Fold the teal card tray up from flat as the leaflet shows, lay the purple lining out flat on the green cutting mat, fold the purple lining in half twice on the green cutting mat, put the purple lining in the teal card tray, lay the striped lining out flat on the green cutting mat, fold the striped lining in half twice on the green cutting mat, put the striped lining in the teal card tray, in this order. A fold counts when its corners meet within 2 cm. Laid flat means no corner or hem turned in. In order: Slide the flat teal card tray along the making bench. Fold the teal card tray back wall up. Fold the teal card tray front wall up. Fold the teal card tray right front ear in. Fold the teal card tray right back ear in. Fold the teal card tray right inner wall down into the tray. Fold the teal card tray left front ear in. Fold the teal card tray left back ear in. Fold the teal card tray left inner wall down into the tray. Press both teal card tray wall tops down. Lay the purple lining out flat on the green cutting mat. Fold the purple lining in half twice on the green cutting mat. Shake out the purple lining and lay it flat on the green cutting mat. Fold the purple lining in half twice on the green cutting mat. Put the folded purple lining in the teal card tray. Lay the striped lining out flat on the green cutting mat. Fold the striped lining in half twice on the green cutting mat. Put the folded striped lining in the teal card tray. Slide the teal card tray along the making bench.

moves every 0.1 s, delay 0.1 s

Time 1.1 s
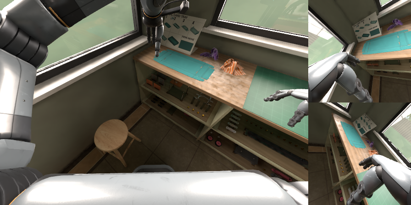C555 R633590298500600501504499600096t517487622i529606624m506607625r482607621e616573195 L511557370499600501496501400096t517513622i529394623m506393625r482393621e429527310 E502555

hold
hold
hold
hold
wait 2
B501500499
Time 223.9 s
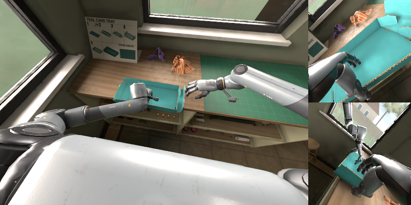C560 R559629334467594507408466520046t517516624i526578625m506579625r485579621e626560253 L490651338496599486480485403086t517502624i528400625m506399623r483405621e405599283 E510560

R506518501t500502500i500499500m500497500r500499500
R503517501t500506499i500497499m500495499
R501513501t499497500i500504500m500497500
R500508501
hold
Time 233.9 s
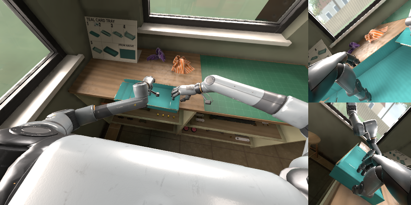C560 R541646338475597505405474520040t517518623i526575624m506576625r485575621e618568266 L496649365505597526480526406086t517505624i528402625m506402625r483402621e411603284 E510560

L499509498
Rm500499499 L499508499
L498507499
Rm500498500 L498506500
Rm500498501
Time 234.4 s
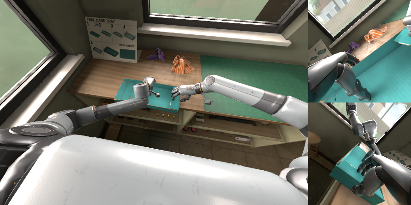C560 R541646338475597505405474520040t517518623i526575624m506576624r485575621e618568266 L496650365505597526480526406085t516503624i528402625m506402625r483402621e411603284 E510560

L499506500
hold
Lt501502499
Lt501503499
R501501502500500500500 L499505500
R501500504500500501500m500498500 Lt501503500
R501498505500500502500
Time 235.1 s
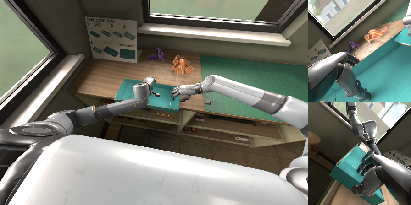C560 R541645338474597506406474520040t517518623i526575624m506575625r485575621e618569266 L496650365505597526480526406085t517504623i528402625m506402625r483402621e411603284 E510560

R501497503500500502500 L499505500501500500500
R501497501500501502500
R501497501500501502500 L499505499
R501497501 Lt501503499
hold
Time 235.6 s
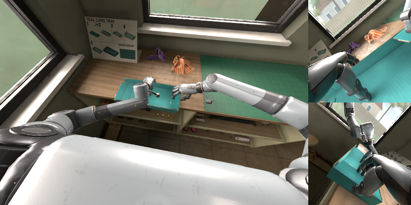C560 R541644339471595506407470521039t517518623i526575624m506574625r485575621e619569265 L496650365505596526480526406086t517504624i528402625m506402625r483402621e411603284 E510560

hold
R500501500m500501500 Lt502504500
hold
hold
hold
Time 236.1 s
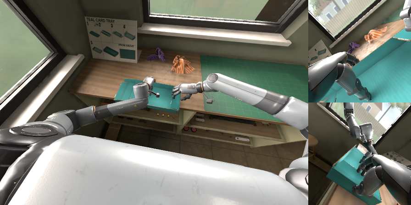C560 R541643339471595506407470521039t517518623i526575624m506574624r485575621e619569265 L496650365505596526480527406085t517504624i528402624m506402625r483402621e411603284 E510560

Lt501505498
Li500501501
hold
hold
R499501501500499499500
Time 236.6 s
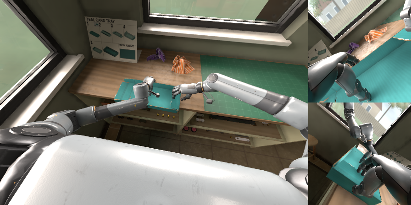C560 R541643339471595506407470521039t517518623i526575624m506574624r485575621e619569265 L496650365505596526480527406087t517505623i528401625m506402625r483402621e411603284 E510560

R499502501500500497500e499494506 Li500502500
R498502501499500495500m500501501
R498502501499500494500 Li500502500
R498503501499500494500 Li500502500
R499505501498500494500
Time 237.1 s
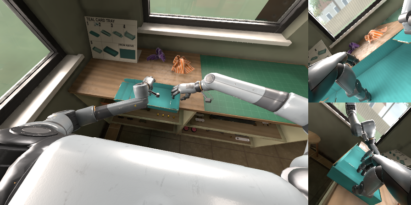C560 R540644339479598505405478520040t517518623i526575624m506575625r485575621e618565268 L496649365505596526480527406086t517505623i528402625m506402625r483402621e411603284 E510560

R499505501498500494500
R499505501499500494500
R500504500499500496500
R500503500
R500502500500500499500
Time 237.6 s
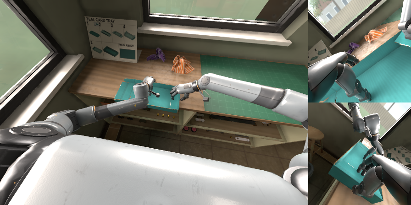C560 R540645339486599503403486521040t517518623i526575624m506575625r485575621e617563271 L496649365505596526480527406086t517505623i528403625m506402625r483402621e411603284 E510560

hold
hold
R500503500499500499500t500504500i500496500m500496499r500496500 Li500500501
R501505500499500497500t501507500i500497500m500497499
R501507500499500496500t501516498i499492499m500494499
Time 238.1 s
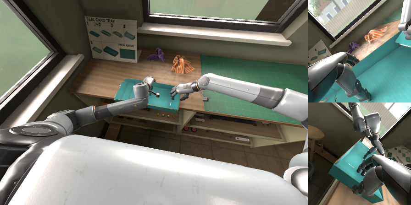C560 R540646339488599503403487521037t517520623i526573624m506575625r485573621e617563271 L496649365505596526480527406087t517505623i528402625m506402625r483402621e411603284 E510560

R501507500499500495500t502523494i499488497m500491498r500496500 L499506499i500502500
R502506501499500496500t501513497i499492499m500494499
R500504501499500498500t501508498m500494499r500495500
Rt500503500i500498500m500497500
Rt500500501i500499500m500498500 Lt502504500
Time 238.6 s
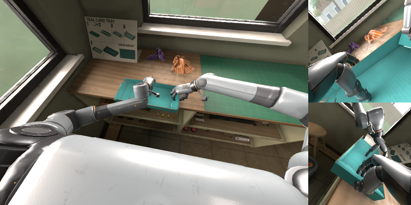C560 R541647340494600502402493521023t517529622i525568624m506570624r486567621e616562273 L496649365505596526480527406086t517505623i528402625m506402625r483402621e411603284 E510560

Rt500499500i500501500m500499500
R500504500500500499500t500505499i500499500m500499500
R501506500499500498500t500503499i500501500m500500501 Li500501500
R502507500499500497500t500501500
R502508500499500496500m500499500 Lt501505499
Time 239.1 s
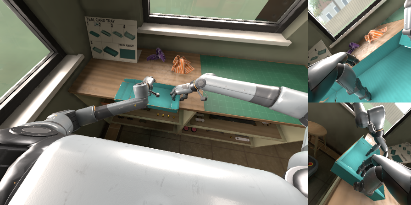C560 R541648340495600501402495521024t517528622i525568624m506570624r486566621e615562273 L496649365505596526480527406085t517504624i528402625m506402625r483402621e411603284 E510560

R502507500499500497500
Ri500499500 Lt501506498
hold
Rt500503500i500497500m500497500
Lt501506498
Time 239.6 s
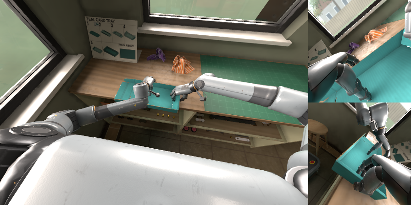C560 R542649339498600501402498521024t517528623i525568624m506569624r486566621e615562274 L496649365505596526480527406086t517504624i528403625m506402625r483402621e411603284 E510560

R502503500
R503504500r500499500
hold
hold
hold
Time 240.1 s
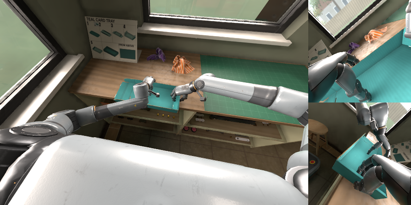C560 R542650339498600501402498521021t517530623i525568624m506568624r486566621e615562274 L496649365505596526480527406086t517505623i528403625m506402625r483402621e411603284 E510560

R502503500r500499500 Lt500505499i500499500
Li500499500
R502503500
R502503500 Li500501500
R503504500 Li500501500
hold
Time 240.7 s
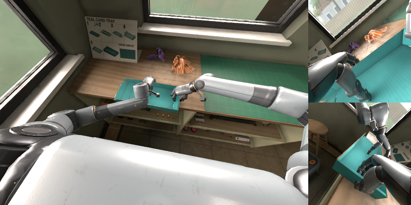C560 R542650339498600501402498521021t517530623i525567624m506568624r486566621e615563274 L496649365505596526480527406087t517505623i528402625m506402625r483402621e411603284 E510560

Rm500499500
R503503500
hold
hold
hold
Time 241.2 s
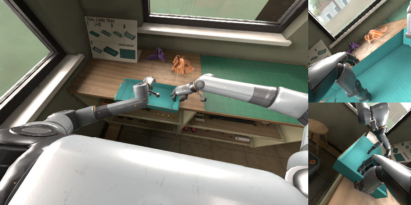C560 R542650339498600501402498521020t517531623i525567624m506568624r486565621e615563274 L496649365505596526480527406086t517505623i528402625m506402625r483402621e411603284 E510560

R500500501500500500500 Lt500505500
hold
Rt500502500i500497500m500497500
hold
R502502500t500503499
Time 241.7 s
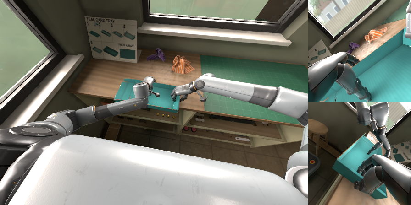C560 R542650339498600501402498521020t517531623i525567624m506567625r486565621e615563274 L496649365505596526480527406086t517504624i528402625m506402625r483402621e411603284 E510560

Ri500497499
Rt500504499i500496499r500499500
Rt501505499i500495499m500496499
Rt501506499i500494499 Lt500506498
Rt501507498m500496499r500498500
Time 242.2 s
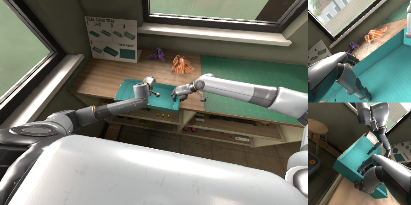C560 R542650339498600501402498521017t517532623i525566624m506566625r486565621e615563274 L496649365505596526480527406086t517504624i528402625m506402625r483402621e411603284 E510560

Rt501508498i499493499m500495499
R501502500499500499500t501509497i499493498r500498499
R502502499498501499500t501510497i499492498m500494498r500497499
R503503499t501511497
Rt501512497i499492498r500498500 Lt500505498
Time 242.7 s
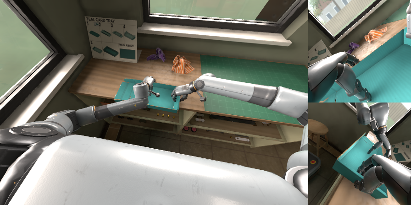C560 R542650339499600500402499521016t517532622i525565624m506565625r486564621e615563274 L496649365505596526480526406087t517505624i528402625m506402625r483402621e411603284 E510560

R504503499t502513496i499491498 L499505499
Rt502514495i499491497m500494498
hold
R503504500t502516495i499489497m500493498r500497499 L499506500t499503500
hold
Rt502517494i499488496m500492497r500496499 L499505499
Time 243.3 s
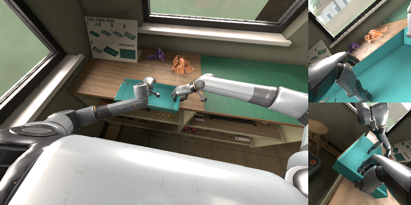C560 R543650339499600500402499521015t517533622i525565624m506565625r486564621e615563274 L496649365505596526480527406088t518506623i528402625m506402625r483402621e411603284 E510560

Rt503518493 Lt498503499
L499506500t498503499
Rt503520492i499487496m500491497
R503503500
Rt503522492i499486496r500496499
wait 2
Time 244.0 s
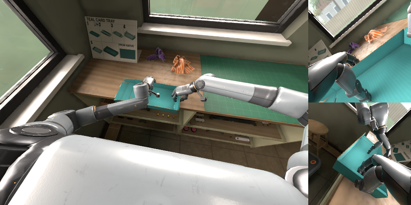C560 R543650339499600500402499521014t517534622i525564624m506565625r486563621e615563274 L496649365505596526480526406087t517505623i528402625m506402625r483402621e411603284 E510560

L498505500t498502500
hold
R503503500500500501500
R503502500500500503500
R503502500501501504500
R503502500501501504500
R503501500500500504500
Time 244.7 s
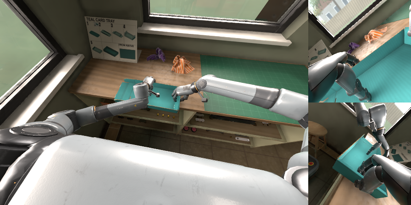C560 R543650339494600502403493521013t517534622i525564625m506565625r486564621e616564272 L496649365505596526480526406087t517505624i528402625m506402625r483402621e411603284 E510560

R503501500500500504500
R502501500501500504500i499485494m500490496r500495498 Lt498502499
R502501500501501505500
R502501500501501505500
R502500500501500505500
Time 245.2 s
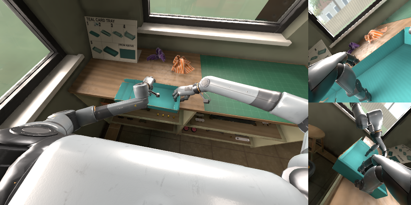C560 R543650339485599503403484521013t517535622i525564624m506565625r486564621e617567269 L496649365505596526480526406087t517505623i528402625m506402625r483402621e411603283 E510560

R502500500501500505500 Lt498501500
R502500500501500505500
R502500500501501505500
R502500500501501504500
hold
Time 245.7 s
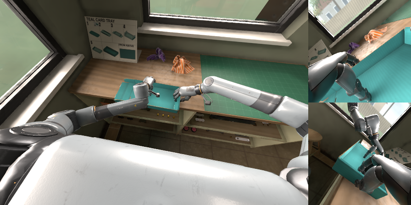C560 R543650338477597505405477521012t517535622i525564624m506565625r486564621e618570266 L496649365505596526480526406087t517505624i528402625m506402625r483402621e411603283 E510560

R501499501500500502500
hold
hold
hold
R499500500500500497500t502510497i499492498m500495498r500497499 Lt498501499
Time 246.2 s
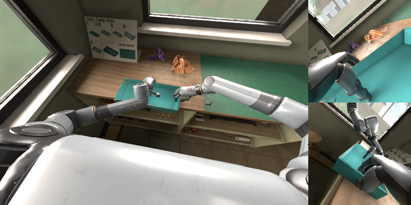C560 R543650339476597504405475521012t517536622i525564624m506565625r486564621e617570266 L496649365505596526480526406087t517505624i528402625m506402625r483402621e411603283 E510560

R497501500499500493500t500501500i500500501m500499500r500499500
R496502500498501492500t500499500i500501500m500501500r500501500e497487511
R495503500498501492500t500499500i500502500m500502500r500502500 Lt498500500
R495504500498500492500t500499500m500503500r500503500
R495504500498500492500t500499500i500503500m500503500r500503500
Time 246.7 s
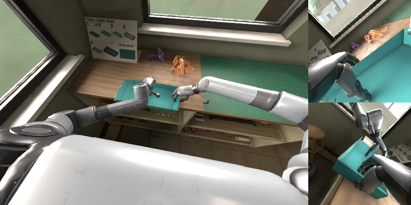C560 R542651339488599502403488521018t516532623i525567625m506567625r486566621e616566271 L496650365505596526480527406087t517505623i528402625m506402625r483402621e411603284 E510560

R496504501498500492500t501498500i500504500m500504500r500504500
R497503501498500492500t501499499i500503499
R497503501498500491500i500502499m500502500
R497503501498500491500 L498506500
R498503501498500492500
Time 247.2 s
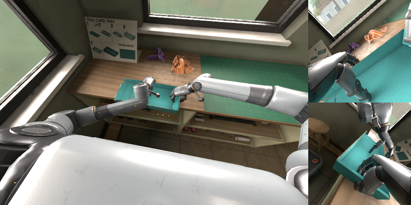C560 R541652339506600498403506522027t516528622i526571624m506572625r485570621e613562277 L496650365505596526480526406086t516505623i528402625m506402625r483402621e411603284 E510560

R498503501499500493500t501498501i500503501r500498500e493494510 L498505500t499500500
R499502500499500495500t501502500i500500501m500498499r500496500
Rt501507499i500497500m500497499
Rt500509498i500495499r500498499
R500501501r500498499
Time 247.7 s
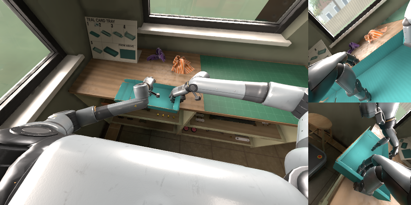C560 R541652339513599497403513521026t517528623i526571624m506571624r486568621e611560280 L496650364505596526480526406086t517505624i528402625m506402625r483402621e411603283 E510560

Rt500505499i500498500
Rt501503500i500499500r500499500
Rt501505499m500498500
R499500501t501515496i500494498m500496499r500498500
R500499501501499500500t502524491i499488497m500493498r500497499
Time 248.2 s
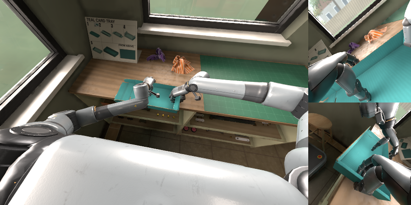C560 R541652339513599497403513521024t517529623i526569624m506570624r486568621e611560280 L496650365505596526480526406086t516505624i528402625m506402625r483402621e411603283 E510560

Rt503525491r500496499
Rt503523491i499489497m500492498r500496499
R500499501i499489497 Lt501501500
Rt503523491
R501499501i499489497
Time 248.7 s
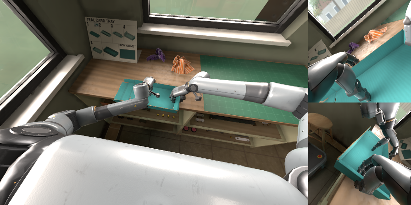C560 R542652339513599498403513521018t517532622i525567624m506568624r486566621e611560279 L496650365505596526480526406086t516505624i528402625m506402625r483402621e411603283 E510560

Rr500496499
R501499501 Lt501500500
R502498500
hold
R502499500t502523491i499487497m500491497 Lt501500500
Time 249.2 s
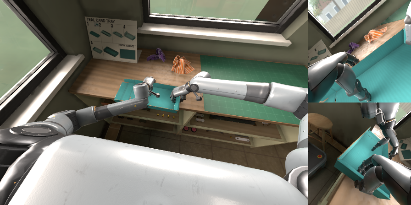C560 R542652338512599498403513520017t517533622i525567624m506568624r486566621e612560279 L496650364505596526480526406086t516505624i528402625m506402625r483402621e411603283 E510560

hold
hold
hold
Ri499487496m500491497r500496499
Lt501500500
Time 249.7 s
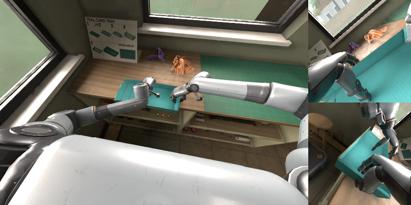C560 R543652338513599498403513521014t516535622i525566624m506567624r486565621e612560279 L496650364505597526480526406086t517505624i528402625m506402625r483402621e411603283 E510560

hold
hold
Rt503522492r500496499
hold
Lt502500500
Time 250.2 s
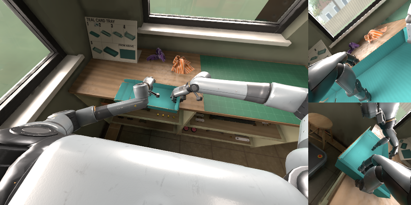C560 R543652338513599498403513521012t516536622i525565624m506565624r486564620e612560279 L496650365505597526480526406086t516505623i528402625m506402625r483402621e411603283 E510560

Ri499487496m500491497r500496499
Rt503521491
Rt503521491
Rt503522491m500492498r500497499 L499504500
Ri499489497r500497499
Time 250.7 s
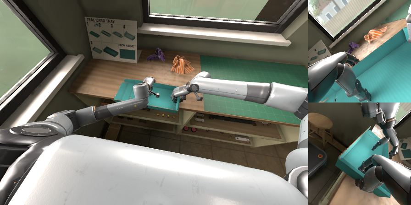C560 R543652338513599498403513521007t516538622i525562623m506562624r486562620e612560279 L496650365505597526480526406087t516505623i528402625m506402625r483402621e411603283 E510560

hold
Rt503521491i499489497m500493497r500497499
Rt503521491i499489496m500492497
Lt502499501
hold
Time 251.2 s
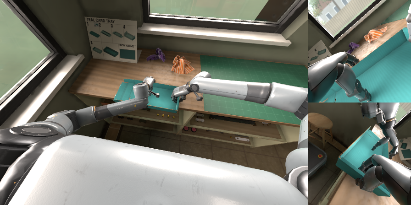C560 R543652338513599498403513521004t516540622i525561624m506561624r486561620e612560278 L496650365505596526480526406087t516505623i528402625m506402625r483402621e411603283 E510560

R499500501500500499500
R499500501499500497500 L499505499
R499501500499500497500
R500501500499500497500
R500502500499500496500 Lt502500500
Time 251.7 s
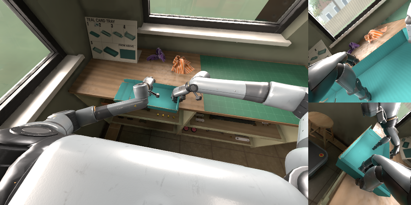C560 R543652338516599497403516520004t516540622i525561623m506561624r486561620e611560279 L496650365505596526480526406086t517504624i528402625m506402625r483402621e411603283 E510560

R500502501499500496500
R500503500500500497500
R501503500500500498500
Lt502501500
Lt502501499
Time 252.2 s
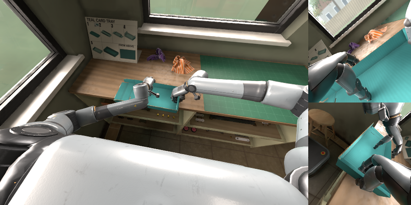C560 R543652339521598496404521520004t516540622i525561623m506561624r486561620e610559281 L496650365505596526480526406086t517504624i528402624m506402625r483402621e411603284 E510560

Li500501501
Lt502501499
hold
Lt502501500
Li500503500
hold
Li500503500
R501504500t504522490r500499500
Lt502500501
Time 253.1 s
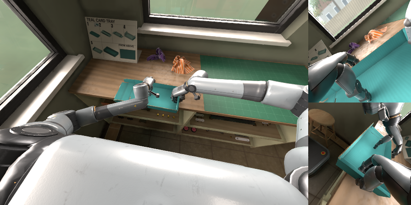C560 R543652339521598496404521520004t516540622i525561623m506561624r486561620e610559281 L496650365505596526480527406086t517505623i528402625m506402625r483402621e411603283 E510560

R501505500
hold
R502506500499501499500 L500506500
hold
R502507500 L500505500
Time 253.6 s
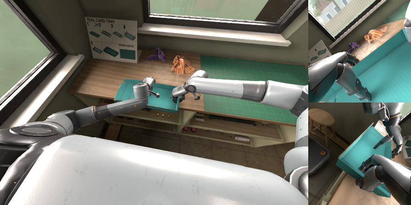C560 R543653339521598496405521521004t516540622i525560623m506561624r486561620e610559281 L496650365505596526480527406086t517504624i528403625m506402625r483402621e411603284 E510560

Lt501501500
Ri500491497
L500506500
Lt501502499i500501501
hold
hold
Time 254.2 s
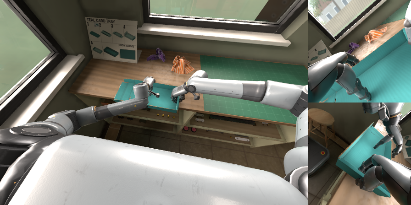C560 R543653339521598496405521521004t516540622i525560623m506561624r486561620e610560282 L496650365505596526480527406086t517504624i528402625m506402625r483402621e411603284 E510560

R502507499499500500500t502514494i500494498m500495498
R502506499498500501500t500502499i500499500m500499500r500499500 Li500502500
R502505499498500502500t500499500i500501500m500501500r500501500
R502503500499500502500t500499500i500502500m500502500r500502500 Lt502501500i500502500
R501502500500500502500t500499500i500502500m500503500r500503500
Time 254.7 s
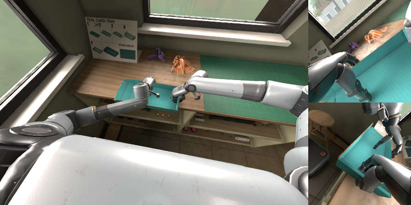C560 R543653339519598496404520520007t516537622i525561623m506561624r486561620e610560281 L496650365505596526480527406087t517505623i528402625m506402625r483402621e411603284 E510560

R501500500t500498500i500503500m500503500r500503500
R500499500500500502500t500492500i501506500m500505500r500505500 L499505499t502500500
R500499500501500502500t501491501i501508501r500504501
Rt501492501i500505501
R500500501500500501500i500501501m500501501
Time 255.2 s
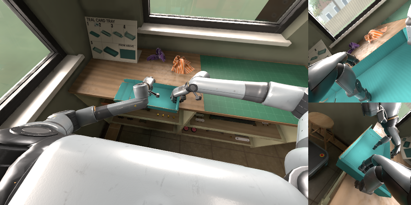C560 R543653338516599496403516520020t516531622i525568624m506567624r486566620e611560279 L496650365505596526480526406087t517505623i528403625m506402625r483402621e411603283 E510560

Rt500498501i500497501
Li500501500
Ri500498500
hold
hold
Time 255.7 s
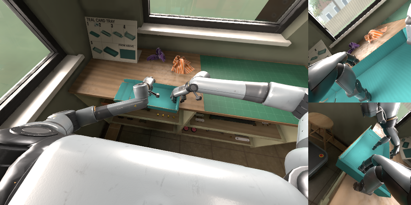C560 R543653338515599496403515520024t517526624i525567625m506568625r486567621e611560279 L496650365505596526480526406086t517505623i528403625m506402625r483402621e411603283 E510560

hold
R500501500 Lt502500501i500500501
R500501499 Li500500501
Li500501500
Ri500501500
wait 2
L499505498t501500499
L499505497
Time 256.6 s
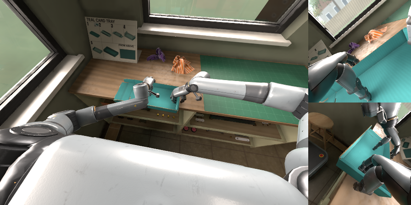C560 R543653338515599496403515520024t517526624i525567625m506568625r486567621e611560279 L496650365505596526480526406086t517504624i528402625m506402625r483402621e411603283 E510560

Ri500501500 L499505495
L498505494
L498506493t501502499
L499506493
L499506493t501503500i500503501
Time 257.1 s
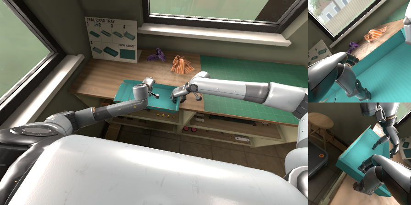C560 R543653338515599496403515520024t517526624i525567624m506568625r486567621e611560279 L495650363505596526480526406085t517503623i528400624m506402625r483402621e410603282 E510560

L499506495t501504500i500504501
L499506496t500504500
L499507497i499505501
Ri500501501 Lt500505499
Li500505501
